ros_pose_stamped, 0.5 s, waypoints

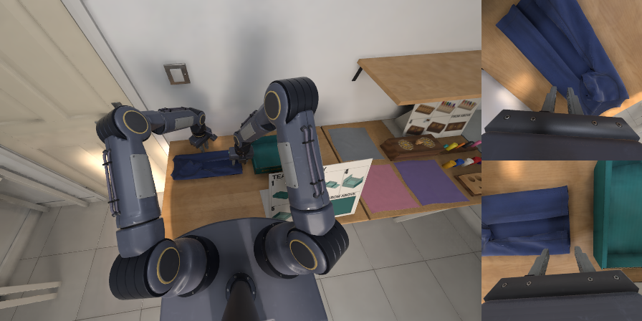R 482 -63 79, 9 8 -99, 1 -100 -8, 50. L 587 111 92, 0 0 -100, -71 70 0, 20. Base. Head -8 58. Camera 43 -9 808, 52 -7 -85, -14 -99 0
right_pose: {position: {x: 0.4825, y: -0.0632, z: 0.0790}, orientation: {x: -0.998, y: -0.001, z: -0.044, w: 0.042}}
right_gripper: {position: 0.0503}
left_pose: {position: {x: 0.5867, y: 0.1113, z: 0.0922}, orientation: {x: 0.384, y: -0.923, z: -0.002, w: 0.001}}
left_gripper: {position: 0.0203}
base: {forward: 0.0000, left: 0.0000, turn_left: 0.000}
head: {pan: -0.138, tilt: 1.011}

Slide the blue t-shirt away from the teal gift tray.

right_pose: {position: {x: 0.4815, y: -0.0598, z: 0.0746}, orientation: {x: -0.998, y: 0.003, z: -0.047, w: 0.033}}
right_gripper: {position: 0.0533}
left_pose: {position: {x: 0.5901, y: 0.0717, z: 0.0854}, orientation: {x: 0.294, y: -0.956, z: -0.002, w: 0.001}}
left_gripper: {position: 0.0283}
base: {forward: 0.0000, left: 0.0004, turn_left: 0.000}
head: {pan: -0.140, tilt: 1.011}
